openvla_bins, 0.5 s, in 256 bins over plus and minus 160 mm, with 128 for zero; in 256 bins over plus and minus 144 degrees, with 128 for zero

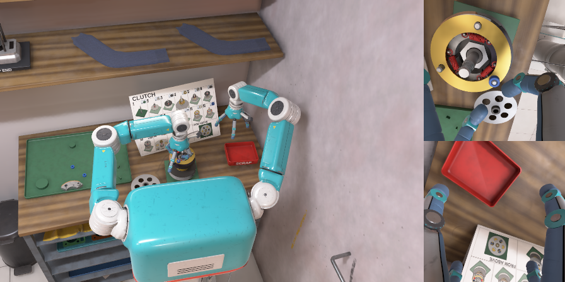R 94 -73 1880, -9 65 75, -100 -5 -8, 126, tips 0 -73 123, 72 0 123, 0 72 123, -72 0 123. L -142 65 1745, -9 66 75, 93 32 -17, 27, tips 0 20 111, 96 0 108, 0 -20 111, -96 0 108. Base. Camera 1555, 9 -65 -75

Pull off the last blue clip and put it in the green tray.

128 128 128 128 128 128 255 128 128 128 128 128 128 128 128 128 128 128 128 125 147 149 128 128 128 53 128 128 128 128 128 128 128 128 128 128 128 128 128 128 128
